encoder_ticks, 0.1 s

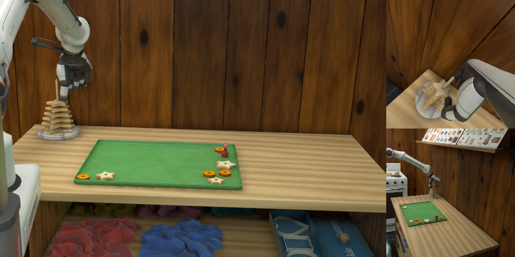R joints 14 47 70 16 34 -35, 844 -119 125, 0 11 -99, 100 -6 -1, 29, tips 23 32 155, 23 102 156, 9 62 105, -14 57 93, -31 57 83. Torso joints 538. Base. Camera -947 -254 573, 94 -17 -29, -17 -99 3
2208,2586,2849,2230,2430,1647,29,23,32,155,23,102,156,9,62,105,-14,57,93,-31,57,83,538,0,0,2048

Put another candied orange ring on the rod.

2234,2572,2860,2235,2442,1628,28,23,31,155,23,102,156,9,62,106,-14,57,93,-30,56,84,538,0,0,2048
